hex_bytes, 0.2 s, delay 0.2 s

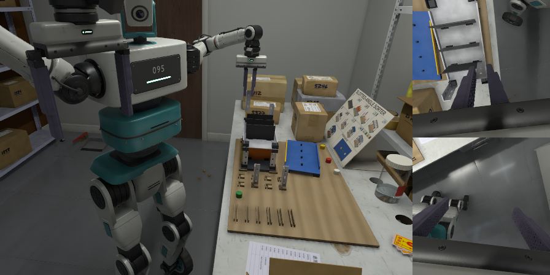R -202 195 478, 0 100 0, -64 0 -76, 128. L 196 375 1243, -1 100 -2, -99 0 14, 21. Base. Camera 684, 0 44 90, 100 -1 0

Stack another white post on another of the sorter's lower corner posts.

80080080080080080000066D7F48F0800800800FFA800800800
